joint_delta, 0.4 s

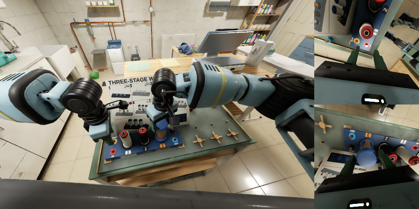R joints 109 15 -90 103 -89 90 -130, 409 -2 1013, 0 0 -100, -61 79 0, 67. L joints 115 52 -96 133 93 -87 13, 343 197 1015, 0 0 -100, -93 -37 0, 42. Torso joints 472. Base. Head 3 45. Camera 151 4 1394, 71 4 -71, 5 -100 0

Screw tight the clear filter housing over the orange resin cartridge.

R500500500498500500580479 B500500500
